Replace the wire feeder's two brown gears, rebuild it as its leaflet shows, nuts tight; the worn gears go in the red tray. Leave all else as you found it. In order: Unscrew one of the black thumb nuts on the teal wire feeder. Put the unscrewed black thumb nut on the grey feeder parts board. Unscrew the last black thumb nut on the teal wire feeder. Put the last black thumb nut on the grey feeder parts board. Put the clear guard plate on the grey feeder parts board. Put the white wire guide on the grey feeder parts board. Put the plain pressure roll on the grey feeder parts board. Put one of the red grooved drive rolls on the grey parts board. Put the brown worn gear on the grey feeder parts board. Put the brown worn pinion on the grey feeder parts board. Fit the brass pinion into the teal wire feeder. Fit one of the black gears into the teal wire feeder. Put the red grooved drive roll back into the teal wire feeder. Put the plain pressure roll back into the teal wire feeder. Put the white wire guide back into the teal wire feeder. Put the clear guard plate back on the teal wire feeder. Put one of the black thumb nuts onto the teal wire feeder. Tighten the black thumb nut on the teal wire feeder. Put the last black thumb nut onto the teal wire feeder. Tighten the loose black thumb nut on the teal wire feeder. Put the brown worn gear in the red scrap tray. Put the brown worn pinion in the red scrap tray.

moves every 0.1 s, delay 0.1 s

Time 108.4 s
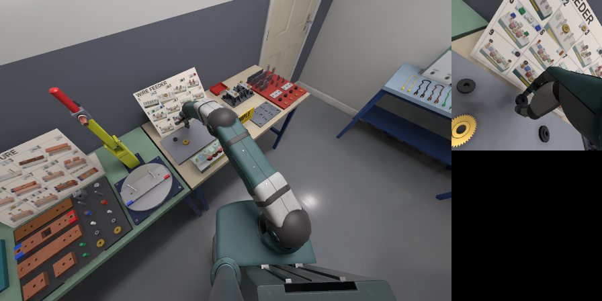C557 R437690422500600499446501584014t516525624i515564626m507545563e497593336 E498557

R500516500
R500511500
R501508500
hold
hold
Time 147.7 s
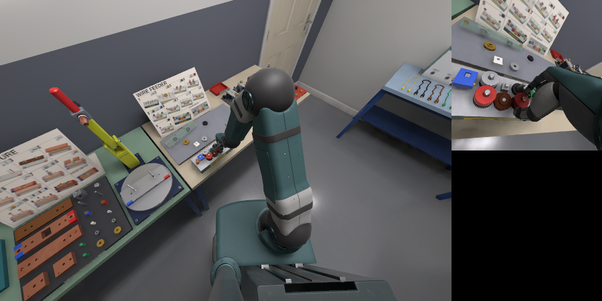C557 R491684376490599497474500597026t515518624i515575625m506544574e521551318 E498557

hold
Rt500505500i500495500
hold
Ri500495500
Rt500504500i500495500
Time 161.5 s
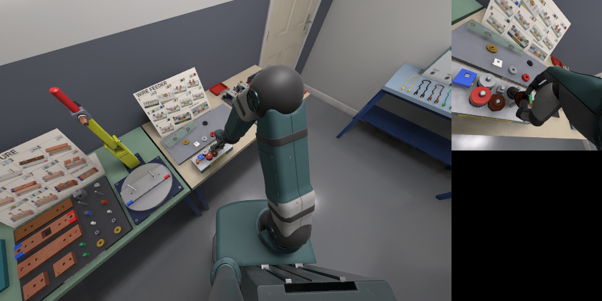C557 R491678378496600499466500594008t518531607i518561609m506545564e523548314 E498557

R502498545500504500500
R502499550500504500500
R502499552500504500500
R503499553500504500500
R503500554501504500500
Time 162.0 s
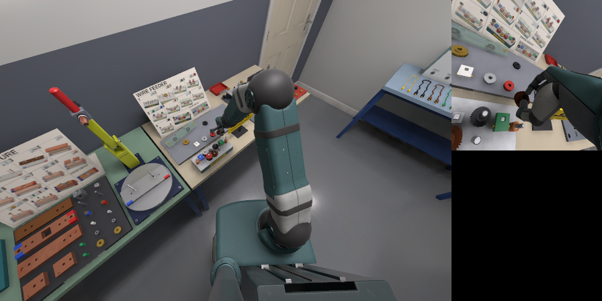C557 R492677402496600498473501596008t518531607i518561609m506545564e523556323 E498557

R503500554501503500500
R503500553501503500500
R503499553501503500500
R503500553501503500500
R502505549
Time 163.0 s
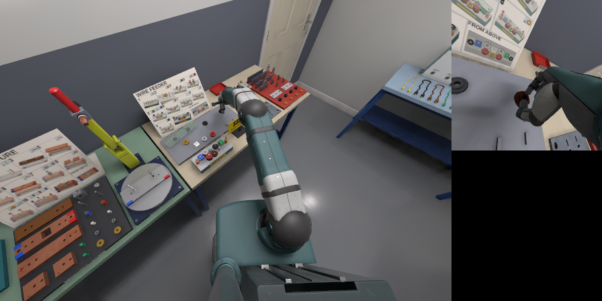C557 R494685452496600498482501598008t518531607i518561609m506545564e523595347 E498557

R500526502501500500500
R500517500
R500511500
R500509500
R500505500
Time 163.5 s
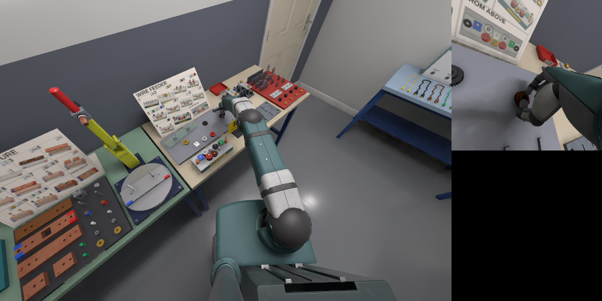C557 R494698454496600499482500598008t518531607i518561609m506545564e523606350 E498557

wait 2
R500502499t500505498i501493497
Rt500501500i500499500
Rt500498500i500502500
Rt500496500i500504500
Rt500495501i500505500
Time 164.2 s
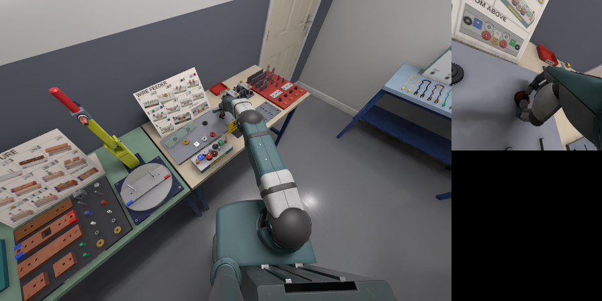C557 R493699454496600500482500598009t518530607i518562608m506545564e523606350 E498557

Rt500498500
Rt500499500
hold
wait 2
R500494500
R500487500
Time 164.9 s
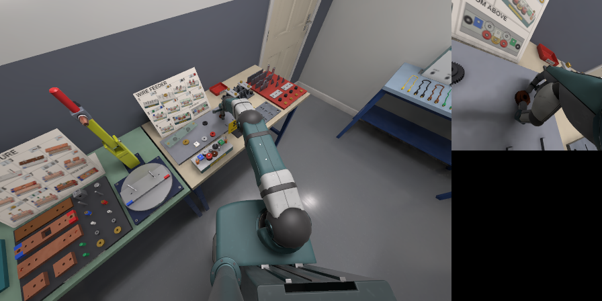C557 R493698454496600499482500598014t518526607i518567608m506545564e523605350 E498557

R500476498i499501500m500499504
R500468495t499501499m500500506
R499468487i499500499m500500506
R498473478499500501500m500500506
R496482467m500499505
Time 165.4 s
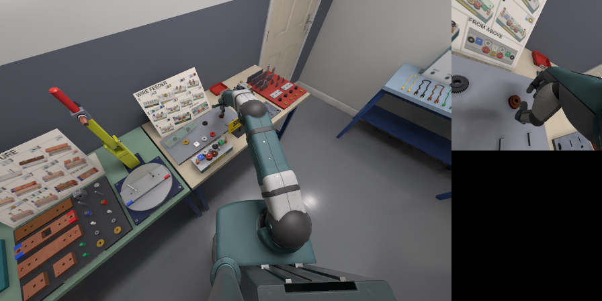C557 R493685450495600500482499598014t517527607i517567608m506545570e523593347 E498557

R495490457499500501500
R494495450499500502500
R494498447499499502500
R494500447
R494501447498499502500
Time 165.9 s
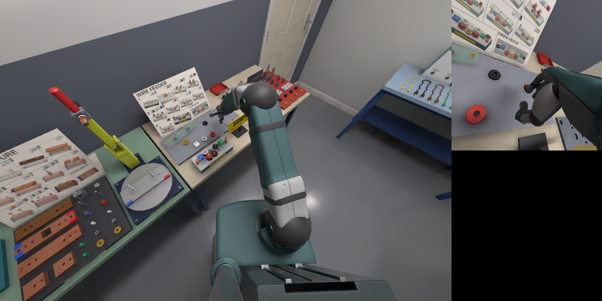C557 R490680422492600499481499598013t517527606i517567608m506543574e522567334 E498557

R493500446498499502500
R492500446499498502500
R493500446499498502500
R493501446499497502500
R493501447499497502500
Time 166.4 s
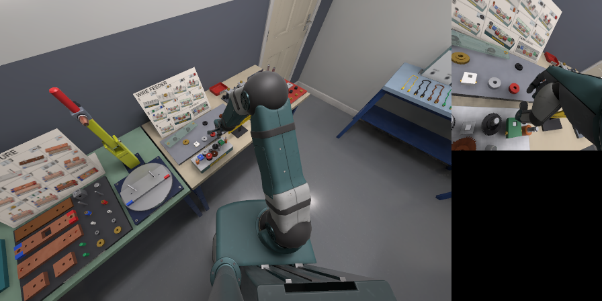C557 R487680395489599498478499598013t517527606i517567608m506543574e521556324 E498557

R493502448498497502500
R493506454498497501500
R494509464499497501500
R495511478
R497510489
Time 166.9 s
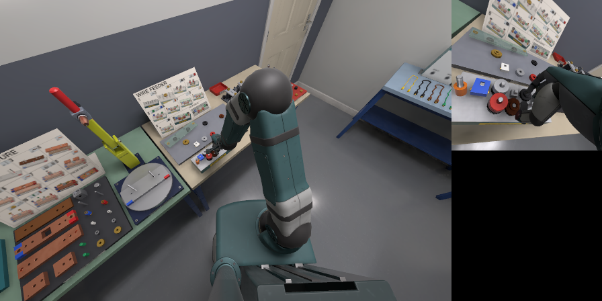C557 R484683371486599497473499596013t517527606i517567608m506543574e519550315 E498557

R498506496500499500500
hold
hold
hold
R500504500499501500500
R499507499
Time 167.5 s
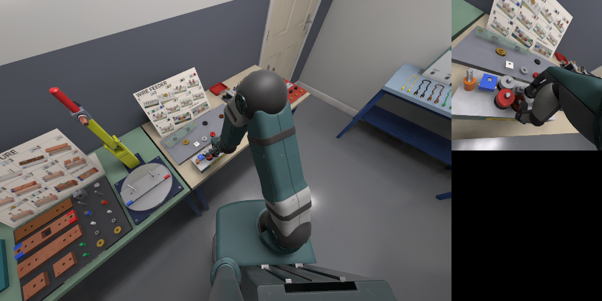C557 R484685369486599496472500596013t517527606i517567608m506543574e517552316 E498557

R499511500
R500513500
R500511500
R500508500
R501504499500500500500
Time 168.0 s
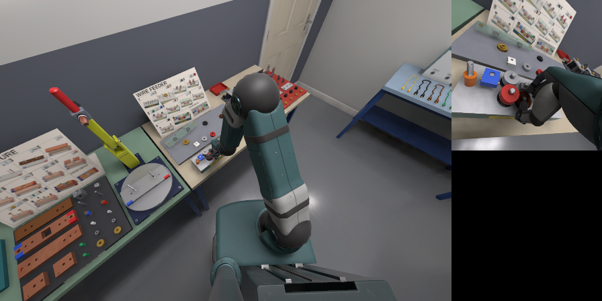C557 R483691369486599496473500596013t517527606i517567607m506543574e515555320 E498557

hold
Rt500505500i500497502
hold
Ri500496501
Rt501502500i501496501
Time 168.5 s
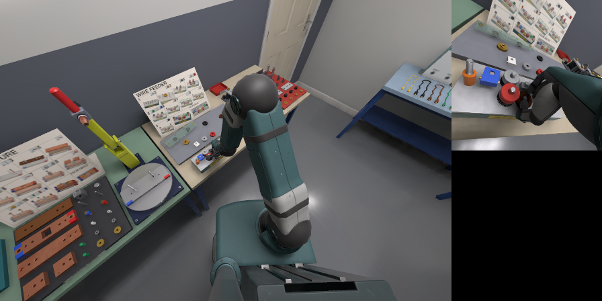C557 R483691369485599496473500596008t517531607i518564607m506543574e515556321 E498557

Rt500497500i500500501
Rt501501498i501497498m500500499
Rm500500498
R499502499t500503499i500497499m500500497
Rt500503499i500496499m500500497
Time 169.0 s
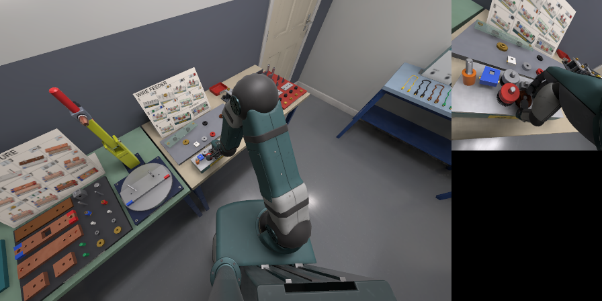C557 R484691369485599496473500596007t518530606i518563607m506544573e515556321 E498557

Rt500504499i501495499m500500497
Rt500504498m500500497
R499500500t500505498i501494498m500500497
R500496500
R500492500
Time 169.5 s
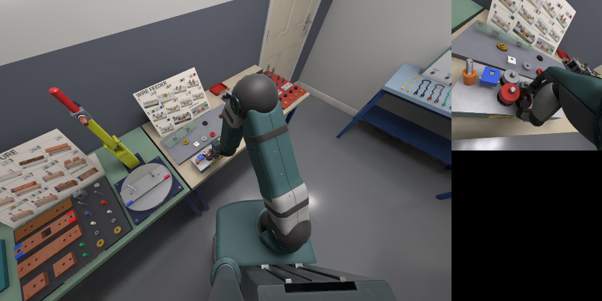C557 R483691369485599496473500596007t517531606i518562607m506544568e515556320 E498557

R500489500t501508496i502491496m500501498
R501489500t501507497i501492497
R501489501t501504498i501495498m500500497
R501488501t500505498i501494498m500500497
R501486501t500506497i501493497
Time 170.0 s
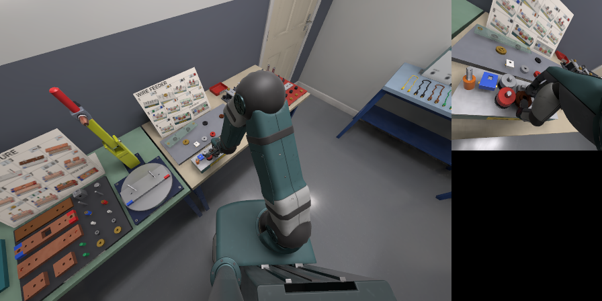C557 R484686370486599496473500596007t518531607i518562608m506544565e518551316 E498557

R501486502500501500500t500507496i501492496m500501499
R500485506t500508496
R499487515500501500500t500509496i502491495
R499489529500503500500t500510495i502490494
R499493540499504500500
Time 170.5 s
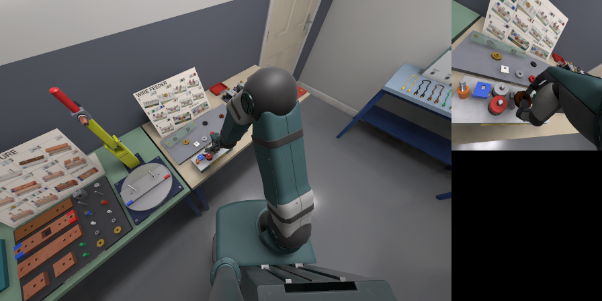C557 R484679373486599496474500597008t518531607i518562608m506545563e520548313 E498557

R498497549500504500500
R498499553500504500500
R499500554500504500500
R499500554501503500500
R499500554501503500500
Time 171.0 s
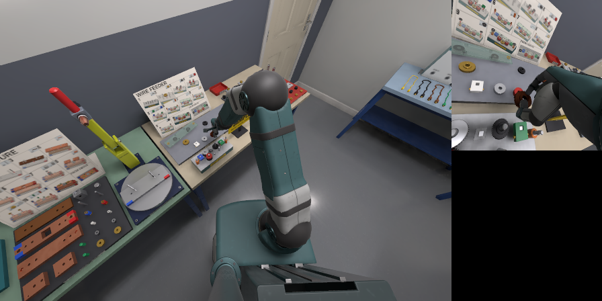C557 R483677399486599496482502598008t518531607i518562608m506545563e520556323 E498557

R499500554501503500500
R499500554501503500500
R499502552501503500500
R499507547
R499515538501502500500
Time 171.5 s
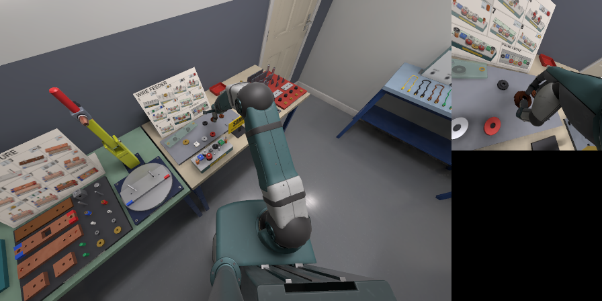C557 R481678431486599496487502599008t518531607i518562608m506545563e519576338 E498557

R500524529
R500531519
R500534509501501501500
R500530503
R500522500
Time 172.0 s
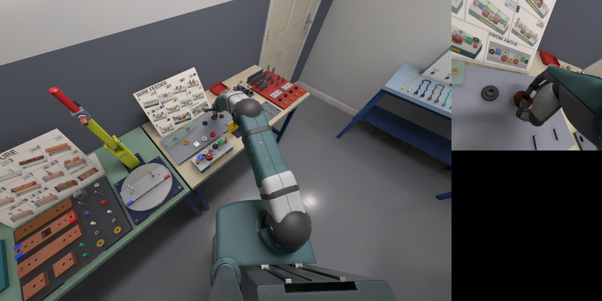C557 R481693442485599497489502599008t518531607i518562608m506545563e518593345 E498557

R500514500
R500510500
R500507499
hold
hold
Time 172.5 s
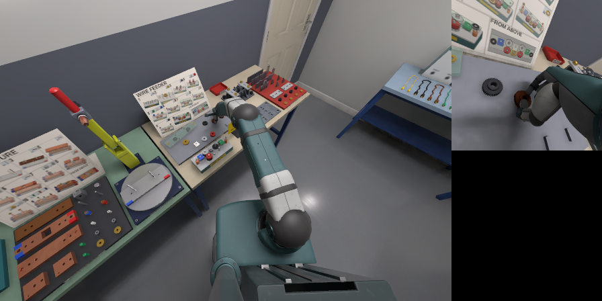C557 R481699443485599498489501599008t518531607i518562608m506545563e517596347 E498557

R501504499t500505498i501494498
Rt500500501i500499500
Rt500498500i500502500
Rt500495501i500504500
R500503499
Rt499497500
hold
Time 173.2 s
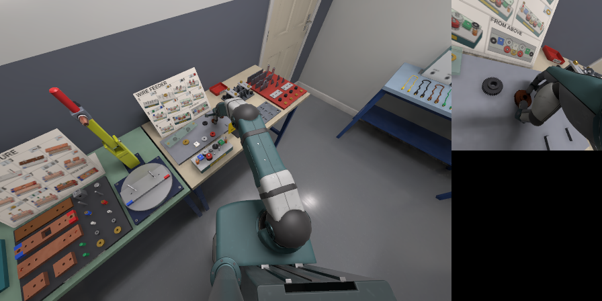C557 R481699443485599498489501599013t518527607i518566608m506545563e517597347 E498557

Rt499498500i499501500
Rt500498501
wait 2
R500496500
R500491499
R499488498t500501500m500499503
R496489495m500500506
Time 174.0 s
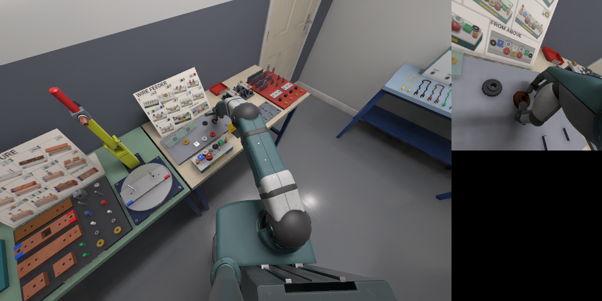C557 R481697442485599497489501599015t517525607i517566608m506545563e517595346 E498557

R488491488500500502500m500500506
R480495479500502504500m500500506
R472496471500503507500m500499505
R467498465499503508500m500499504
R465500462499503509500
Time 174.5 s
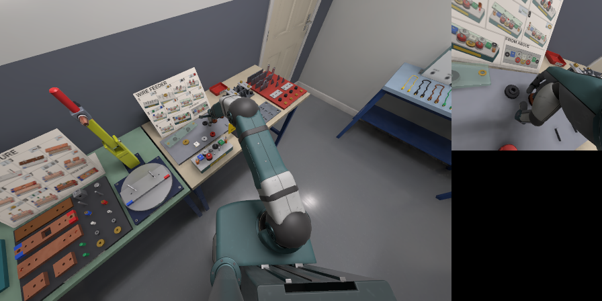C557 R470693432477597498492500600013t517527607i517567608m506544572e514587342 E498557

R464500462499502509500
R463500462499501508500m500500501
R462500462499500508500
R463500461499500509500
R464500462499500509500
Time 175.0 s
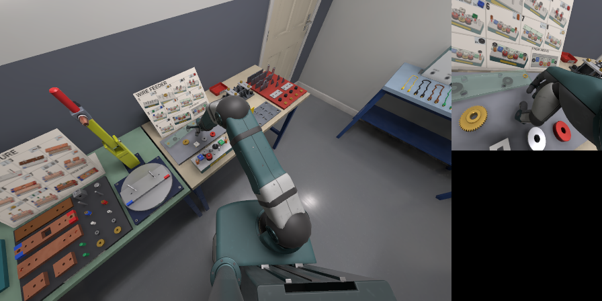C557 R450693411462592498495500600013t517527607i517567608m506543574e505579334 E498557

R467502466499500508500
R472504471499500507500
R481505480500499505500
R489506489
R495504495499499500500
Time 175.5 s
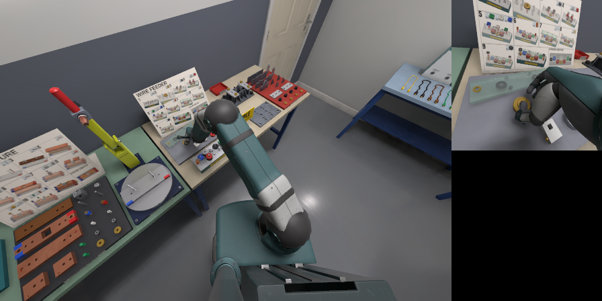C557 R436695396451587497494500600013t517527607i517567608m506543574e497578329 E498557

hold
R499500499
hold
R500501500
R501504500501500500500
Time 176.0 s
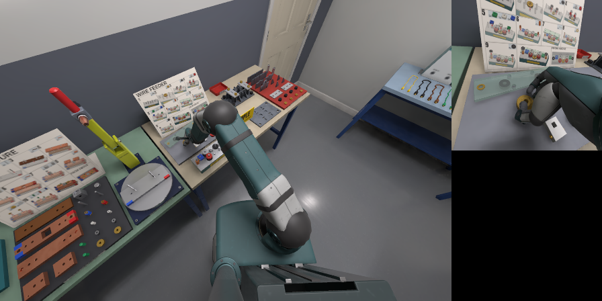C557 R435695396451587496494501600013t517527607i517567608m506543574e496579328 E498557

R501507500
R500509500
R500508500
R500505500
hold
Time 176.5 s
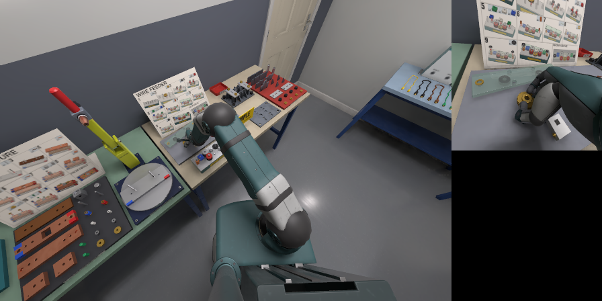C557 R435699396451587497493500600013t518527607i517567608m506543574e496581330 E498557

hold
Rt500505500i501495500
hold
Ri501495500
Ri499500500
Rt499499499i500498499
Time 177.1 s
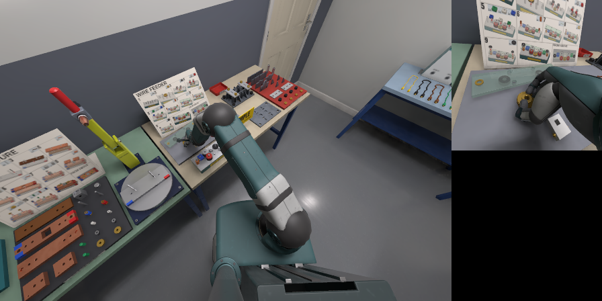C557 R435699396451587497494500600007t518531607i518563608m506543574e496581330 E498557

Rt500503497i501494497m500500498
Rt500507497i502491496m500500497
Rt501508497i502491496m500500497
Rt500509496i501490496m500500497
Ri501489495m500500497
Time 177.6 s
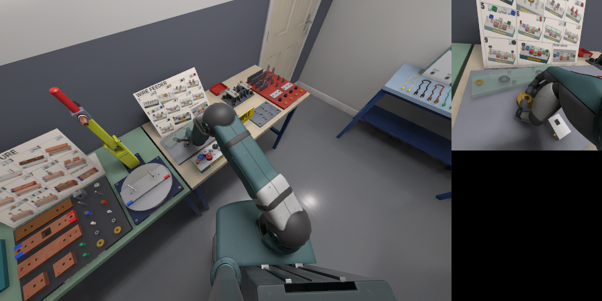C557 R435699396451587497494500600007t518531606i519563608m506543571e496581330 E498557

Rt500510496m500500497
Rm500500497
R500501499500500500500
Rm500500497
R500500500
R500499500m500500497
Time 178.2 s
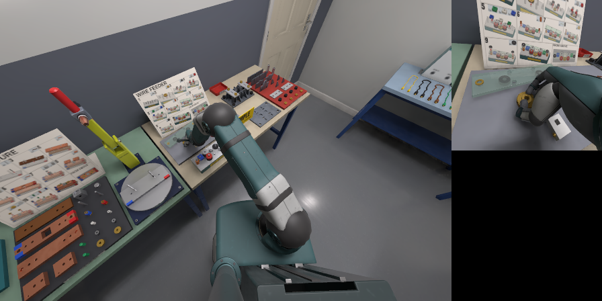C557 R435699396451587497493500600007t518531607i518562608m506544565e496581329 E498557

R500498500t500508496i502491496m500501498
R500496500t500505497i501494497m500501498
R501492500t500504498i501495498m500501499
R501488500
R501481497
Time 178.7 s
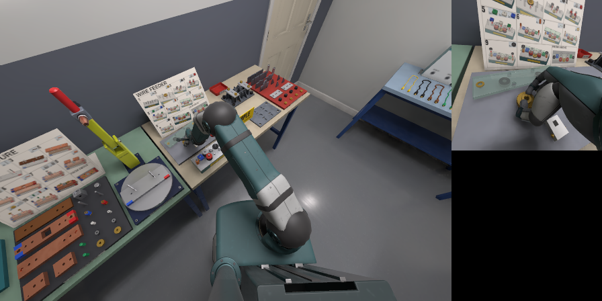C557 R435696395451587497493500600008t518530607i518562608m506545563e496579328 E498557

R502475493500499500500t500505497i501494497
R504478487t500506497i501493497
R505485480500498500500t500507496i501492496
R506496476t501508496i502491495
R506506476500498500500t501509496i502490495
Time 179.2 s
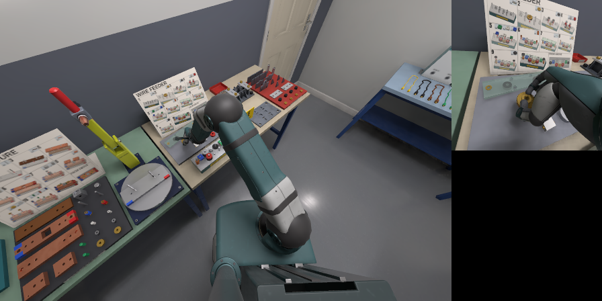C557 R437687389451587496492499600008t518531607i518562608m506545563e499570324 E498557

R504516481t500510495
R502522488
R501521494
R500516498
R500511500500500500500
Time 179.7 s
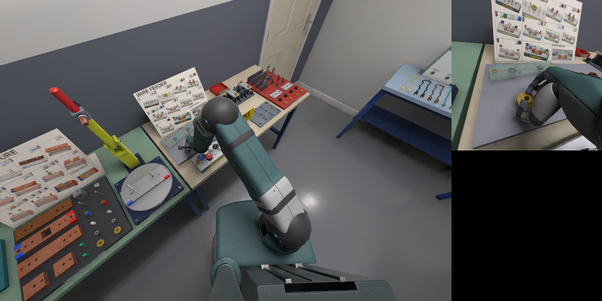C557 R439696381451587495490500599008t518531607i518562608m506545563e497572324 E498557

R500508500
R500504500
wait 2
R500501500t501505498i501494498
Rt499500500i500499500
Rt500498500i500502500
Rt500496501i500504500
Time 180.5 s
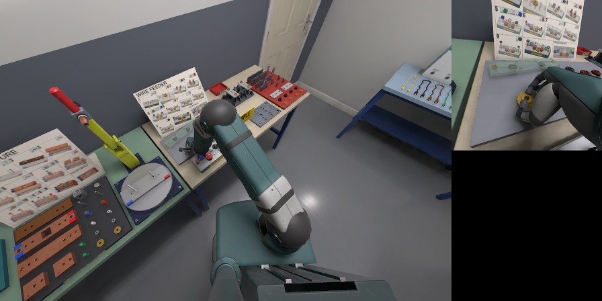C557 R439699382451587495490500599008t518530607i518562608m506545563e495575325 E498557

Rt500496500
hold
Rt499498500i499502500
hold
Rt499499500
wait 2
R500496500i500502501
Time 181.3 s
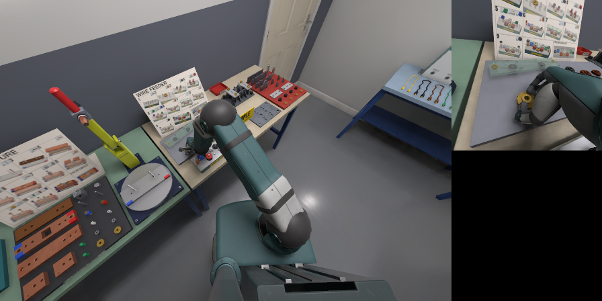C557 R439699382451587495490500599014t517526606i517566608m506545563e495576325 E498557

R500491500
R500490500t500501500i500501500m500499503
R501491500500499499500i500499499m500499507
R500495500502495495500m500498507
R500498500503491491500m500500506
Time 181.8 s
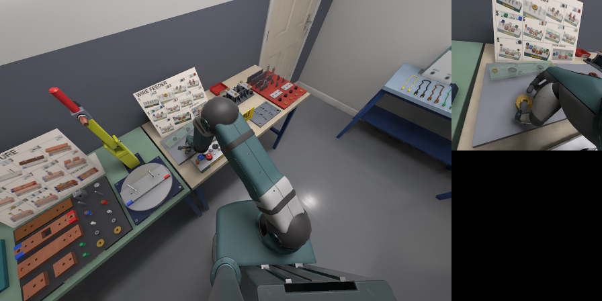C557 R439695381453588495488500599014t517527606i517567608m506544568e496573324 E498557

R500499500503490490500m500500505
R499498500503489489500
R499499500503488489500
R500499500503488489500
R500500500503487489500
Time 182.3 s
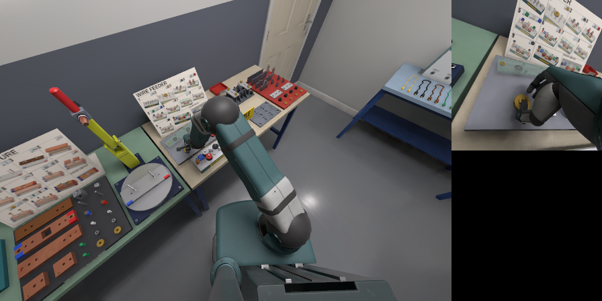C557 R440695381472596493468498595013t517527606i517567608m506543574e497571323 E498557

R500500500503487490500
R500501500502491493500
R500502500501495496500
R500502500
hold
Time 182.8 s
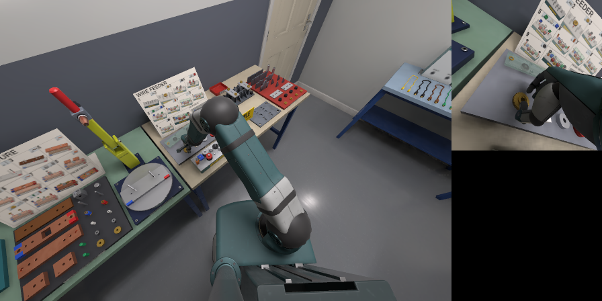C557 R440695381487599493452500588013t517527606i517567608m506543574e496571323 E498557

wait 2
R500503500
R500507501
R500509501
R501507500
R501504500
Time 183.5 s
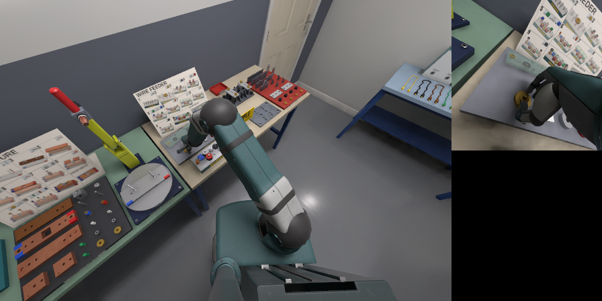C557 R440698382487599493452500588013t517527606i517567608m506543574e496573324 E498557

hold
hold
Rt501505500i501495500
hold
Ri500495500
Rt500499500i499500500
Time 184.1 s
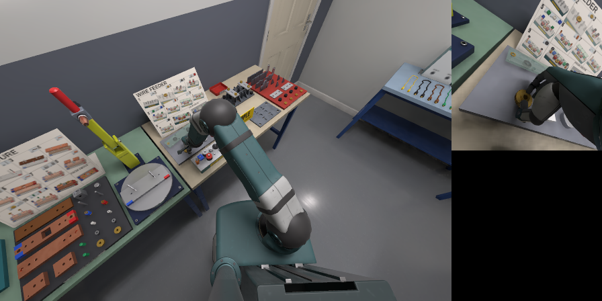C557 R440699382487599493452500588008t518530607i518563608m506543574e495574324 E498557

Rt500501498i500497498m500500499
Rm500500498
Rt500502499i501496499m500500497
hold
Rt500503500i501495499m500500498
Rt500504499m500500498
Rm500501498
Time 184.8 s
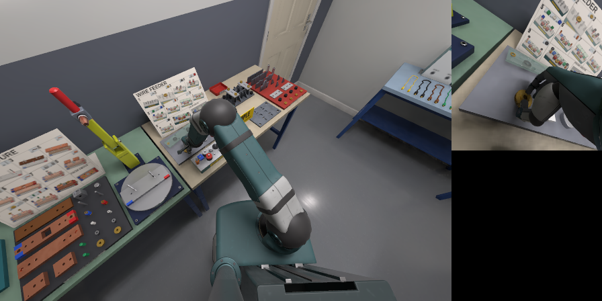C557 R440699382487599493452500588007t518530606i518562608m506543570e495574324 E498557

hold
R500500500
R500499500
R500498500
R500497500
R500494500t501506498i501493497m500500499
R501489500t501506497m500500498
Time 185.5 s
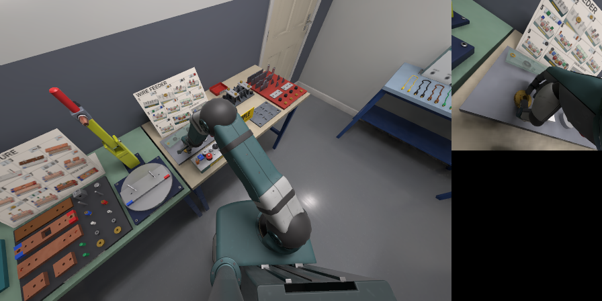C557 R440698382487599493452500588007t518531607i518562608m506544569e496573324 E498557

R502481500t501505498i501494498m500500497
R503473499t500505498m500500497
R509469497500501500500t500506497i501494497m500500497
R517470496500502500500t500507497i501493496
R527477494499503500500t500508496i501492495m500501498
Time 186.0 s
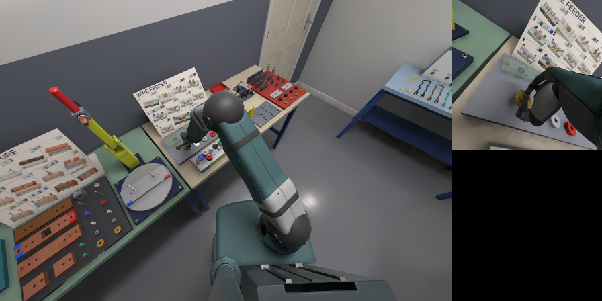C557 R443685381487599494453499588007t518530607i518562609m506544564e502562318 E498557

R535485491499504500500t501509495i502491495
R542493489500506500500t501510495i502490495
R547498488500506500500t501511494i502489494
R550500488499507499500
R549501489499508499500
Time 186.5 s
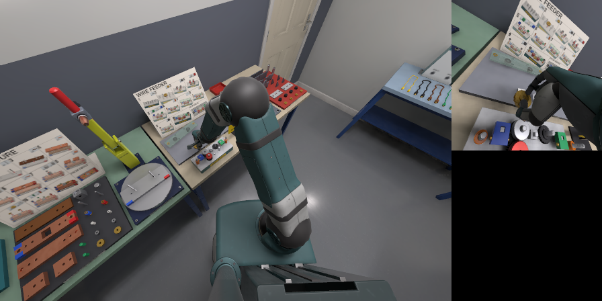C557 R462680376486599495461499592008t518531607i518562608m506545563e510554315 E498557

R544503490500507500500
R537505491500506499500
R525505495499504499500
R514506498
R507504499500501500500
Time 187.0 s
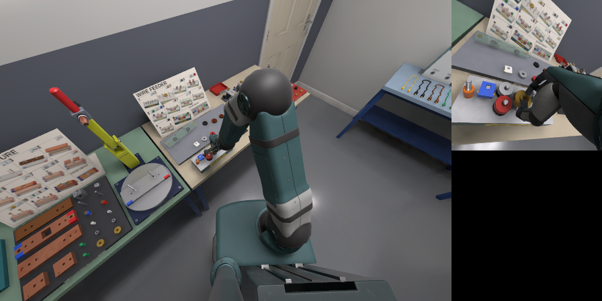C557 R483681371486599496472500596008t518531607i518562608m506545563e518549314 E498557

hold
hold
hold
hold
R500504500
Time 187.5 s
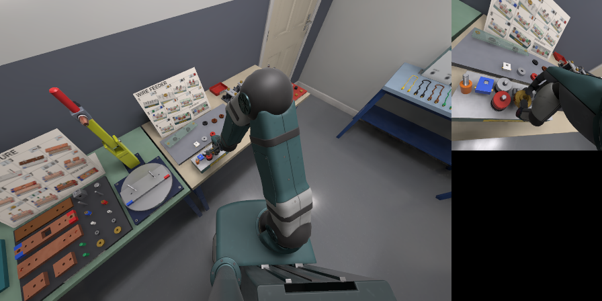C557 R484683370486599496473500596008t518531607i518562608m506545563e519550314 E498557

R500509500
R499510500
R499508499
R499506499500499500500
R499505499
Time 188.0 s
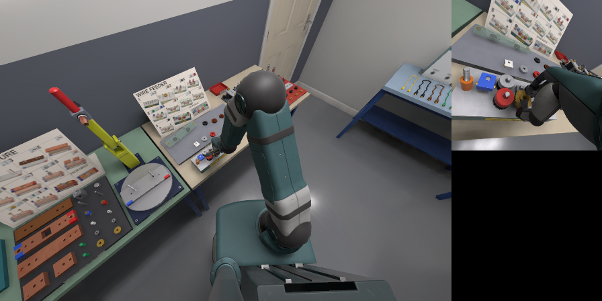C557 R484687370486599496473500596008t518531607i518562608m506545563e517552317 E498557

R500506500
R500507500
R500508500t500510495
R500509501
hold
